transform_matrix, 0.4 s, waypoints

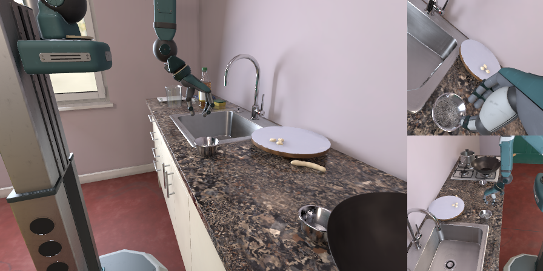R 426 -49 168, -5 1 -100, 98 -18 -5, 26, tips 15 26 124, 21 67 125, 4 67 125. Camera 194 -773 371, 31 88 -36, 94 -33 -1
matrix: 0.176 0.983 -0.047 0.426 0.984 -0.176 0.010 -0.049 0.002 -0.048 -0.999 0.168; gripper: 0.026; thumb: 0.015 0.026 0.124; index: 0.021 0.067 0.125; middle: 0.004 0.067 0.125

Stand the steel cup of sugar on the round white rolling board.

matrix: 0.167 0.972 0.164 0.414 0.986 -0.165 -0.027 -0.046 0.001 0.166 -0.986 0.136
